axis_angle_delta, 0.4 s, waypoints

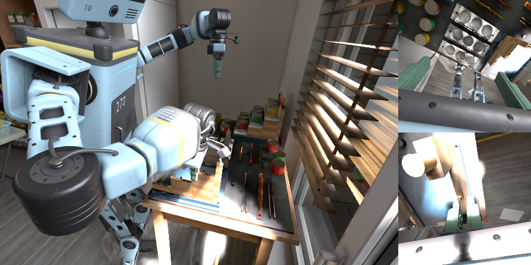R 375 -260 146, -3 13 -99, -28 -95 -12, 9. L 463 145 388, 0 -1 -100, 0 -100 1, 110. Base. Camera 381 -742 551, 1 89 -46, 100 0 2

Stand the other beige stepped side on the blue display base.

right position: 0.9 1.0 -0.4; rotation: -1.00 0.07 0.01 6.1; gripper: 0.0
left position: 0.0 0.0 0.0
base: 0.0 0.0 0.0
